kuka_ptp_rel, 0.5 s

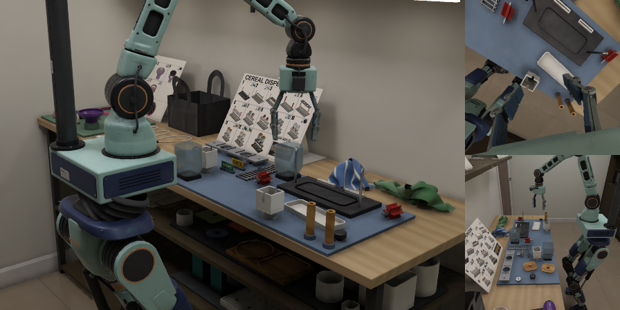R joints 20 17 -9 109 3 55 -80, 419 -204 241, -1 1 -100, 75 -66 -1, 92. Torso joints 390. Base. Camera -706 -1271 669, 62 73 -30, 76 -64 1

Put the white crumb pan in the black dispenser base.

PTP_REL {A1 7.08, A2 7.77, A3 3.51, A4 -2.85, A5 -0.02, A6 -5.11, A7 -23.11}
